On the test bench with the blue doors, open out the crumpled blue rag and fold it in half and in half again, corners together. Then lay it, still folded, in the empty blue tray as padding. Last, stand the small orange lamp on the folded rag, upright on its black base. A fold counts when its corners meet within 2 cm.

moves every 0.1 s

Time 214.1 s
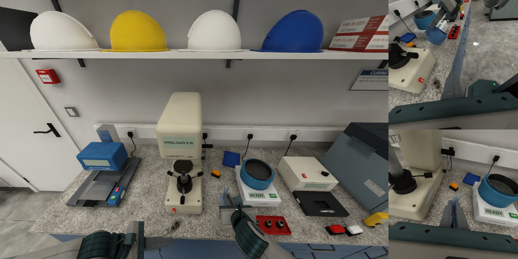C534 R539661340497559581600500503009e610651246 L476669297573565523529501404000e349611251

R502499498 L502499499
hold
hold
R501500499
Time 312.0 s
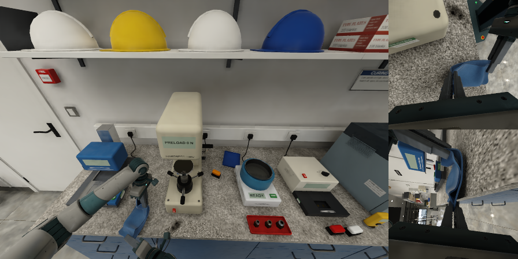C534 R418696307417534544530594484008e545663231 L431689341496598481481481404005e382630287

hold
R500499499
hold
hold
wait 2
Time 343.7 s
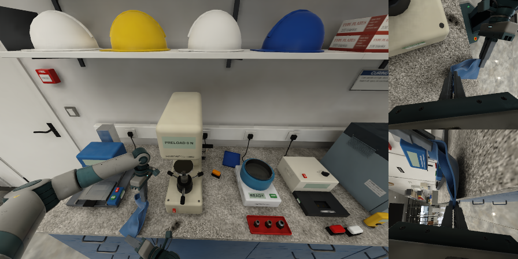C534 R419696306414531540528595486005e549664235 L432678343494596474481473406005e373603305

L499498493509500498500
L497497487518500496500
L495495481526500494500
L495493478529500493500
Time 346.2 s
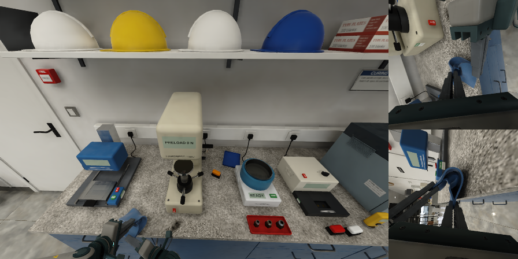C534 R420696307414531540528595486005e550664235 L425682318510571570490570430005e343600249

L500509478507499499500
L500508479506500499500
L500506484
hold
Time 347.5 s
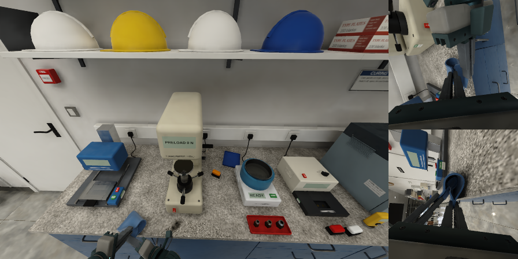C534 R420696307414531540528595486004e550664236 L424685312511567574491575434005e344602244

R501499499500500500516
hold
hold
hold
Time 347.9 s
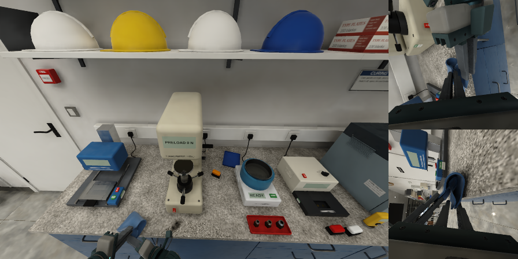C534 R420696307414532540528595486021e550664236 L424685312511567574491575434005e344602244

R502499499
R503500498
R505501497
R506501497
R509500495
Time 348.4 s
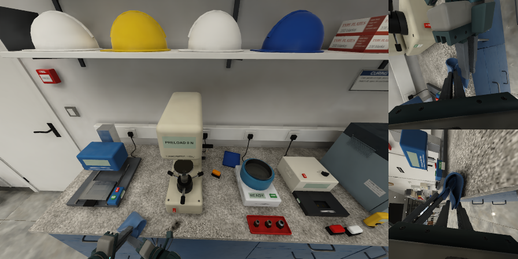C534 R421696307414532540528595486021e551664235 L424685312511567574491575434005e344602244

R512499493
R516498491
R518498491
R521497490
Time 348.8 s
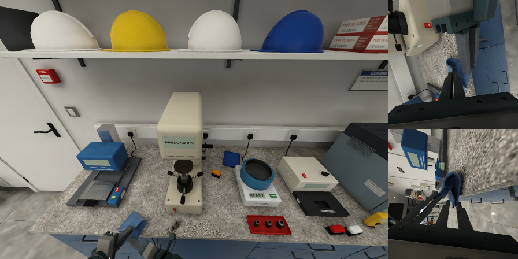C534 R424696305414532540529595486021e555664233 L424685312511567574491575434005e344602244

R524496489
R528495487
R530493485
R527494486 L501499499
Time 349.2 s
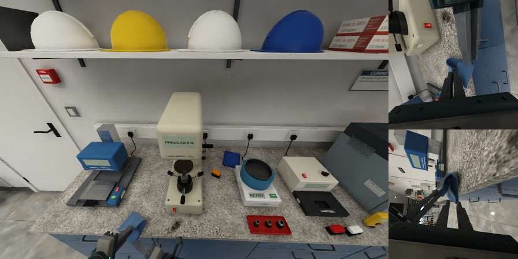C534 R431695302414532540529595486020e562664229 L424685312511567574491575434005e344602244

hold
hold
hold
hold
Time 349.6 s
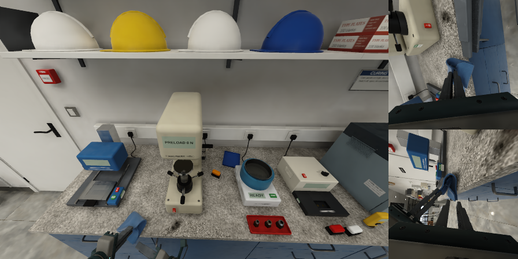C534 R437694299414532540529595486020e566664227 L424685313511567574491575434005e343602244

hold
hold
R502499499
hold
R502500500
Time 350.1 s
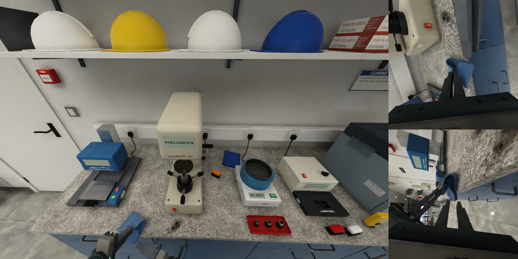C534 R437694299414532540528595486020e566664227 L424685313511567574491575434005e344602244

hold
hold
hold
L503503496504501500500
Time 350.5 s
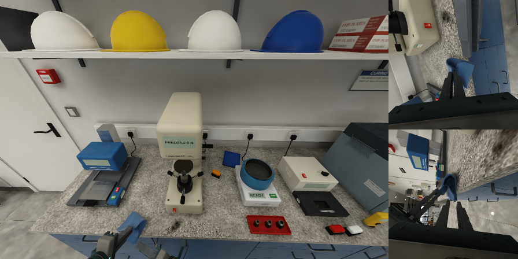C534 R437694299414532540528595486020e567664227 L424685313511567574491575434005e344602244

L505507492508502499500e502507494
L506511489511503499500e505512490
L506511489512503498500
L506511490511503498500
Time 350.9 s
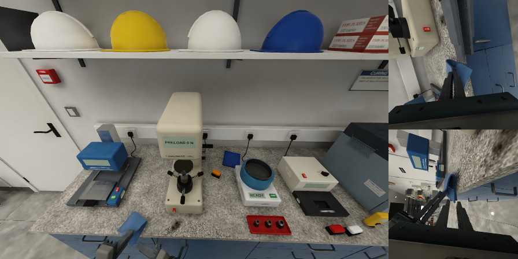C534 R437694299414532540529595486020e567664227 L425688310514558580490581443005e345605241

L506510491511503498500
L506510492510503498500
L506510493510503498500
L504507494
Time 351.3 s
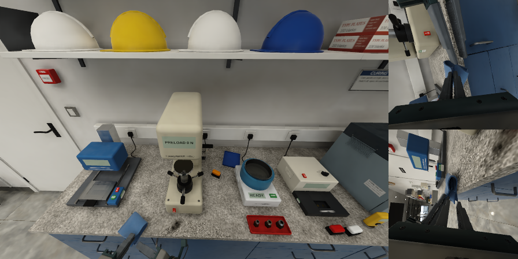C534 R437694299414532540528595486020e567664227 L427692308518549585490587452005e347609238

hold
L502501498502501500500
L501500499
hold
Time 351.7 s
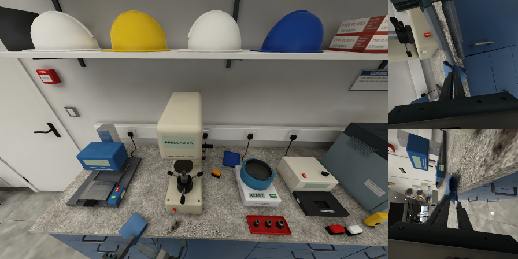C534 R437694299414532540528595486020e567664227 L427692307519547586490588454005e348611237

hold
L501499499500500500514
hold
hold
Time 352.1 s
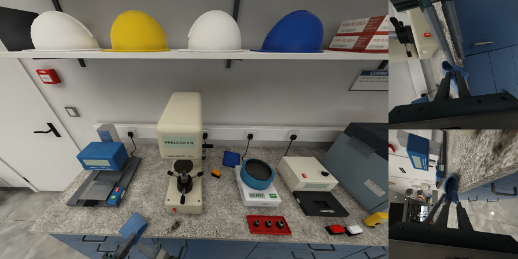C534 R437694299414532540528595486020e567664227 L427692307519547586490588454019e348611237

hold
hold
L501496499
L501493499
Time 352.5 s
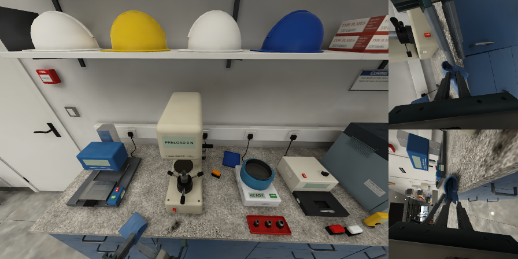C534 R437694299414532540528595486020e567664227 L427692307519547586490588454019e348611237

L500490495
L499489491
L498489486
L497489483
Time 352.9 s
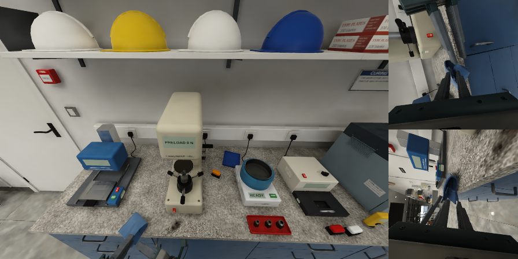C534 R437694299414532540528595486020e567664227 L427689305519547586490588454019e346609236

L495488480
L492486477
L489482472499500500500
L484479468498500500500
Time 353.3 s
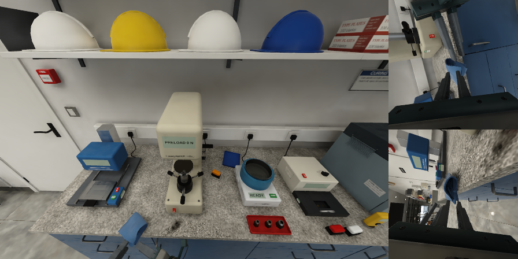C534 R437694299414532540528595486020e567664227 L424685297519548586490588454019e344604234

L481477465498500501500
L481477465498501501500
L486483474
L493490485499500500500
